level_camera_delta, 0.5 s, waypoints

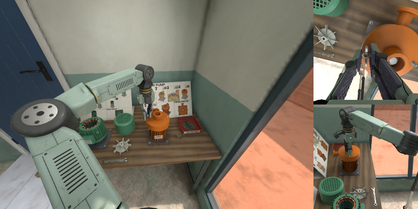R -59 393 486, 0 100 0, 93 0 38, 15. Base. Camera 599, 0 56 83, 100 0 0

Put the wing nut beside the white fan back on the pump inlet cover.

R500508500500500500485
